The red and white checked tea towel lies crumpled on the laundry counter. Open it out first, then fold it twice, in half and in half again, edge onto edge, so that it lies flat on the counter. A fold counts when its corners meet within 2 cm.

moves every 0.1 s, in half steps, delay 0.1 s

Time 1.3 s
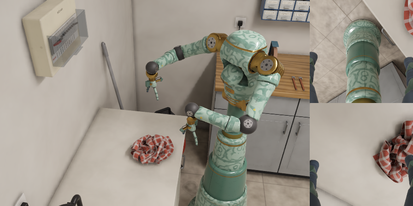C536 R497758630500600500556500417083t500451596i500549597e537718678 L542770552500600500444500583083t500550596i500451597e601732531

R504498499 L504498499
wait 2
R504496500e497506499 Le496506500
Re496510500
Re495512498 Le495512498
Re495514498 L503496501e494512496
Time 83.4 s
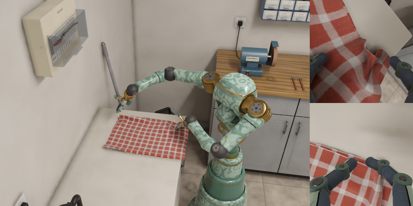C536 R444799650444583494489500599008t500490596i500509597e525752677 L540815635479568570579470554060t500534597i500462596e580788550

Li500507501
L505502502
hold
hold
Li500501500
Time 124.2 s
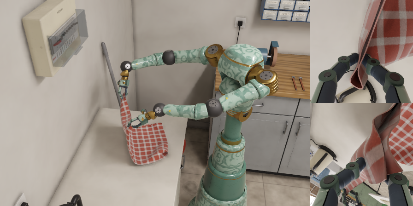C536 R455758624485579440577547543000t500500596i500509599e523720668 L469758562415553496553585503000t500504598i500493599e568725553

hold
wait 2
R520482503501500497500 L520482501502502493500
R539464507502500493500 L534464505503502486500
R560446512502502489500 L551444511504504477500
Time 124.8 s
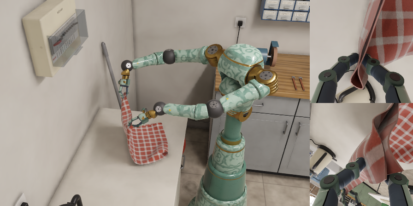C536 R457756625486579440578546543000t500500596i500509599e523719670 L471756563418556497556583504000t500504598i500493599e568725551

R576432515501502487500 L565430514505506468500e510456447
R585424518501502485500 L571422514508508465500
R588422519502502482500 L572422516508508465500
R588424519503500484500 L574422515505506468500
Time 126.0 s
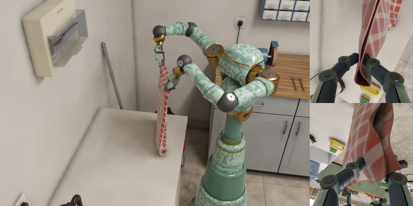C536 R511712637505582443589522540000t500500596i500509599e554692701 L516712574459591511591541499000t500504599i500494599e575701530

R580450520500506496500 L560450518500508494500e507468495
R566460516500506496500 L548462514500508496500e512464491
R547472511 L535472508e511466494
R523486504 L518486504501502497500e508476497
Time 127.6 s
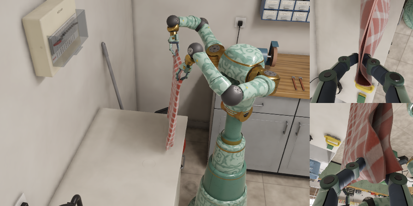C536 R527701641505582443591519536000t500500596i500509599e570688705 L529701578465593514593536493000t500504599i500494599e578691528

hold
hold
hold
hold
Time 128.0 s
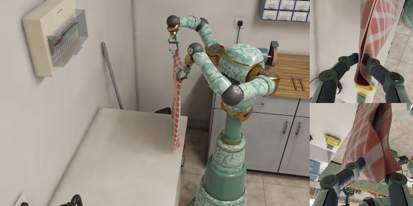C536 R527701641505582443591519536000t500500596i500509599e570688705 L529701578465593514593536493000t500504599i500494599e578691528

hold
hold
hold
hold
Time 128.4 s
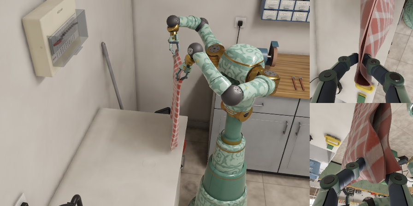C536 R527701641505582443591519536000t500500596i500509599e569688705 L529701578465593514593536493000t500504599i500494599e578691528

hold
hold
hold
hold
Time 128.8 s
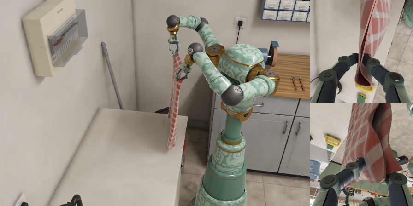C536 R527701641505582443591519536000t500500596i500509599e569688705 L529701578465593514593536493000t500504599i500494599e578691528

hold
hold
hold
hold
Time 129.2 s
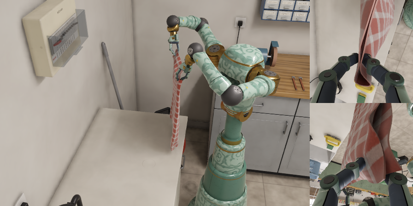C536 R527701641505582443591519536000t500500596i500509599e570688705 L529701578465593514593536493000t500504599i500494599e578691528

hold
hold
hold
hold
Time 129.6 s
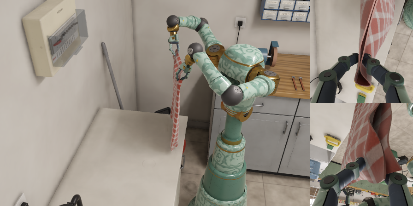C536 R527701641505582443591519536000t500500596i500509599e570688705 L529701578465593514593536493000t500504599i500494599e578691528

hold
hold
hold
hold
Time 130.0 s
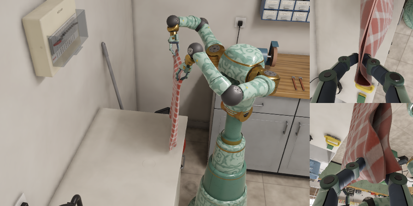C536 R527701641505582443591519536000t500500596i500509599e570688705 L529701578465593514593536493000t500504599i500494599e578691528

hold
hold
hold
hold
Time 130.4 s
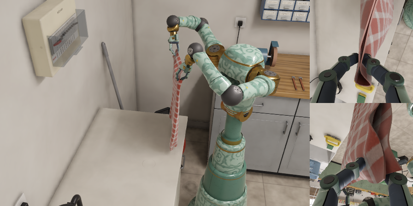C536 R527701641505582443591519536000t500500596i500509599e570688705 L529701578465593514593536493000t500504599i500494599e578691528

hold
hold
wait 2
R524500506500496496500 L532500507500496500500
R541502513501492491500 L563502515500490500500e517490483
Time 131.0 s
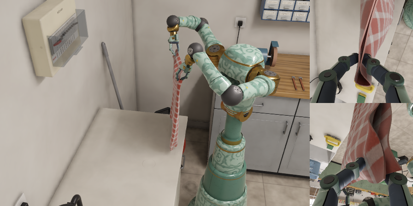C536 R527701641505582443591519536000t500500596i500509599e570688705 L529701578465593514593536493000t500504599i500494599e578691528

R555504516500486489500 L588504519500484500500e526480478
R557508515502482489500 L599506521501482497500e524478483
R543514514502482489500 L585512518500482496500
R526518507501484491500 L560520512500484494500
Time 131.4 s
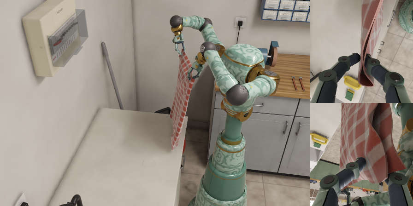C536 R537703644516582445589512544000t500500596i500509599e576688706 L545702582464593511593535503000t500504599i500494599e583688524

R498522501500488494500 L521530505502490493500
R474524493501494497500 L484536497503496490500
R444528487501502502500 L444540487503500490500
R420534480500506504500e429514488 L413540479501502491500
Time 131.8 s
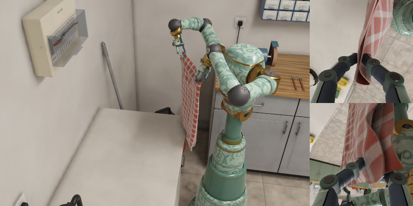C536 R537708645525581447585508552000t500500596i500509599e573689706 L550709583469595509595530511000t500504599i500494599e583690523

R408538476499508503500 L397536474500504496500
R403540474501508502500 L390532472500506500500
R406544475500510504500 L388530469498508507500
R408548476499514509500 L386528469499510513500
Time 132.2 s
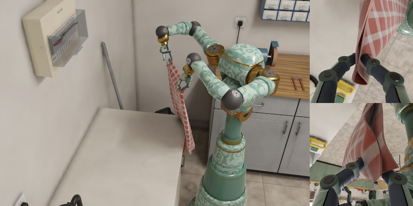C536 R517716640521582446587509548000t500500596i500509599e557693702 L528717578473596510596526508000t500504599i500494599e578696527

R414556474500516511500 L392534472498510522500
R416562475500516511500 L396542472497510531500
R418566475498514511500 L400552473496510536500
R420566474499510513500 L407560473496506540500
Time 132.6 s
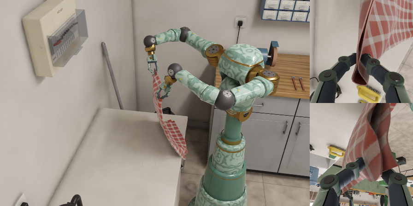C536 R496728635510582444591515538000t500500596i500509599e544699696 L503725572460591511592540501000t500504599i500494599e573702534

R419556477500506517500 L416562475495500544500
R415544478501502519500 L426560478496496546500
R413532477499498522500 L433548480495492544500
R413522477498496524500 L440536482496488540500
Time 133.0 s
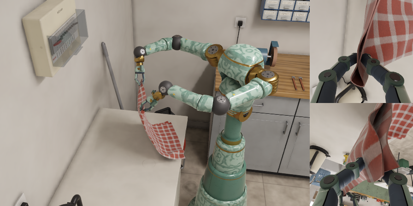C536 R480740631499582443591524534000t500500596i500509599e533708687 L485737567437577509577563498000t500504599i500494599e570712539

R415512478498496524500 L449524483495486534500
R422508480500494523500 L457516486496484529500
R434508482499494522500 L466514489496484525500
R448512485499496520500 L476516492497488520500
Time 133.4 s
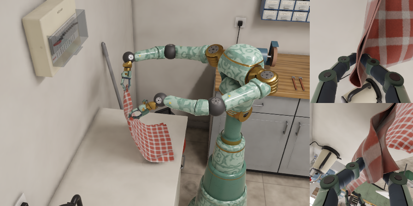C536 R458745625486580442583541537000t500500596i500509599e524714673 L470745563417555499555583502000t500504598i500493599e568718547

R471524491497498516500 L490528497497492514500
R492538496498500511500 L502540499
R509546501 L509548501499502503500i500533475
R518546502 L513546501
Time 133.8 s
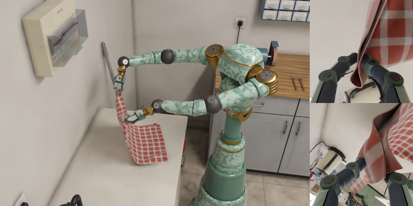C536 R449751623478577441577551538000t500500596i500509599e521717665 L465751562412546492546589503000t500504598i500493600e566722555

R516528503 L513528500
R509508501 L511508500
hold
hold
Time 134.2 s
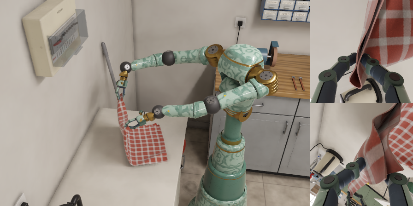C536 R451758624477577441577551537000t500500596i500509599e522720667 L466758562411546493546589502000t500504598i500493600e566725558

hold
hold
R506496500 L511494500
hold
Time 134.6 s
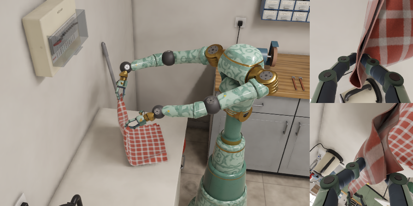C536 R451758624478577441577551538000t500500596i500509599e522720667 L466758562411546493546589502000t500504598i500493600e566725558

L511496500
hold
R506496500
hold
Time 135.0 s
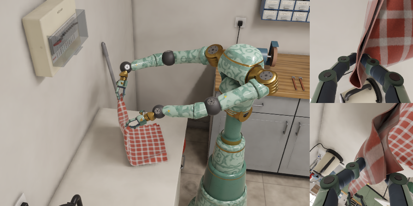C536 R451758624478577441577551538000t500500596i500509599e522720667 L466758562411546493546589502000t500504598i500493600e567725557

hold
hold
R512518498 L510516498500502496500
R519540495 L515538494503504490500
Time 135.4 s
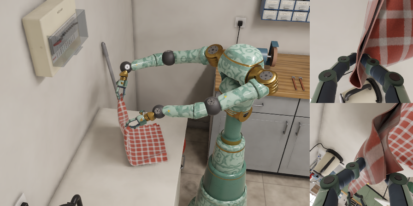C536 R451758624477577441577551537000t500500596i500509599e522720667 L466758562412546493546589502000t500504598i500493600e567725557

R533556496500498500500 L524554495503506486500
R544566497e515518518 L535566498504506482500
R558572500500498500500 L549570499504506477500
R565572504500498500500 L559570499506506475500
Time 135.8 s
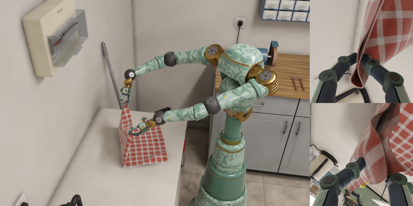C536 R458772623478577440577551538000t500500596i500509599e525724670 L471772561418557498557582502000t500504598i500493600e567727561

R570570504501498497500 L565568502507504472500e522526462
R572568505501496497500 L565566504505504473500
R570564506499498503500 L566560506503504480500
R569558507500498504500 L567556507503502486500
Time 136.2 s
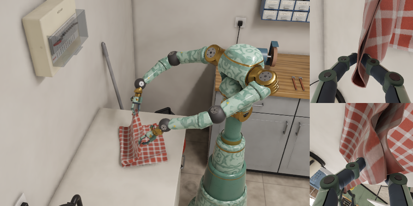C536 R473787624480578440577550540000t500500596i500509599e531726678 L483788562430572503572569503000t500504599i500493599e572734552

R569554509500498506500 L567552507502502489500
R569552509498498507500 L567552507500502489500
R569550509498500507500 L567550509501502491500
R567548509500500506500 L563548509503502490500
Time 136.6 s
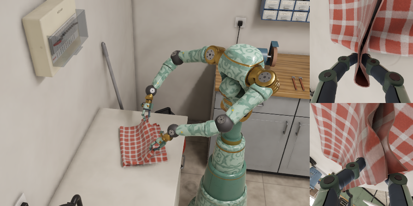C536 R487800626477576439574554540000t500500596i500509599e536728683 L497800563437578505578563503000t500504599i500493599e580741545

R556540507500498506500 L551540507502500493500
R540528504 L538528505500500496500
R522514502 L522514502
hold
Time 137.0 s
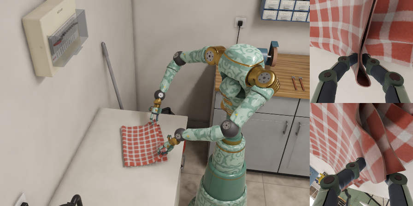C536 R497808627475575439572557541000t500500596i500509599e540731685 L507808565441580506581559503000t500504599i500494599e586747542

R504498499
hold
hold
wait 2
R500498500 L502498499
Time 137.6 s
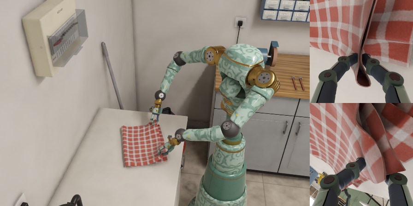C536 R497808627475575439572557541000t500500596i500509599e540731685 L507808565441580506581559503000t500504599i500494599e586747542

R499498498 L500498500
L500498500
hold
hold
